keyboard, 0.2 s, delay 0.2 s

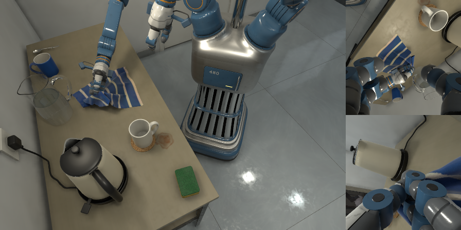R -342 674 586, -11 25 -96, -35 90 27, 0, tips 0 -2 114, 17 7 119, -19 7 119. L -70 438 584, -29 95 -11, -30 -20 -93, 46, tips 0 35 116, 16 -34 117, -15 -33 118. Camera 1584, -3 83 56, 100 4 0

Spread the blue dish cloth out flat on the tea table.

R> f5 s6 L> x1
